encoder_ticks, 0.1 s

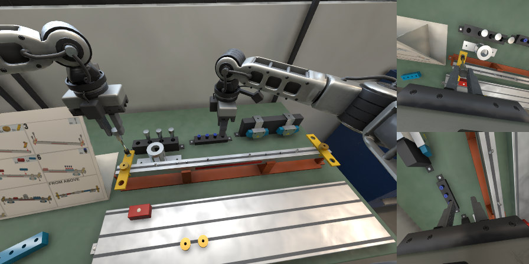R joints 77 32 -78 90 -100 96 154, 480 -133 144, -1 0 -100, -99 13 1, 38. L joints 107 44 -105 105 -79 84 -121, 436 178 213, 0 0 -100, 0 -100 0, 19. Torso joints 451. Base. Head -7 46. Camera 120 -10 505, 69 -8 -72, -12 -99 0
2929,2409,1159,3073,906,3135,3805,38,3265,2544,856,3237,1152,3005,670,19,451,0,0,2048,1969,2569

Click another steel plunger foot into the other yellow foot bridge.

2952,2276,1133,2960,901,3117,3731,38,3264,2545,855,3237,1151,3003,670,0,452,0,0,2048,1969,2569
